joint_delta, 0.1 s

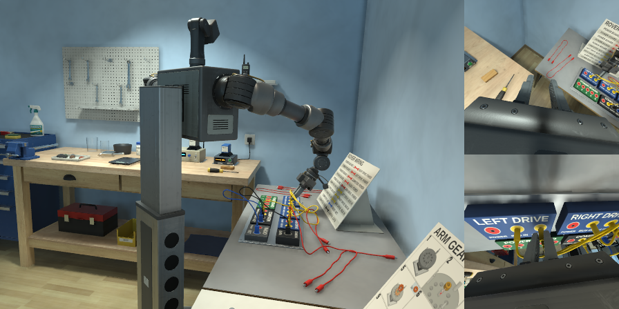R joints 74 17 -112 57 -67 36 -15, 489 -169 67, -47 34 -82, -57 -82 -1, 10. L joints 124 81 -105 137 -61 -7 -57, 473 366 426, 64 -29 -71, -42 -91 0, 32. Torso joints 876. Base. Camera -670 -1163 513, 61 78 -16, 79 -61 3

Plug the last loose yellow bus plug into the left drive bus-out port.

R494495495489502506496490 L500499500499500501500500 B500500500
